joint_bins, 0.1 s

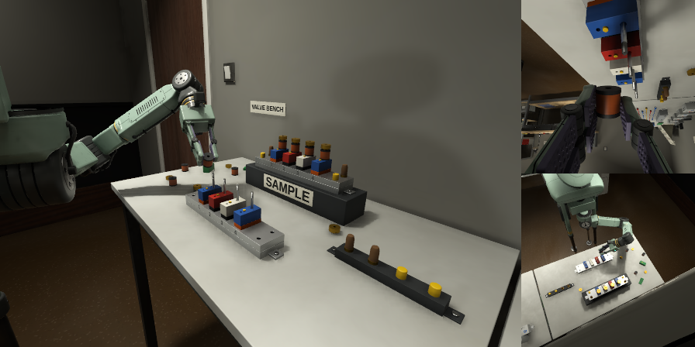R joints -75 78 59 114 44 98 53, 562 10 1014, -20 -72 -66, 96 -28 1, 24. Torso joints 617. Base. Camera 249 -551 1175, 63 71 -32, 75 -66 1

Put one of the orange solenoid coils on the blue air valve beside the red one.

129 124 129 124 125 129 132 28 128 128 128 128
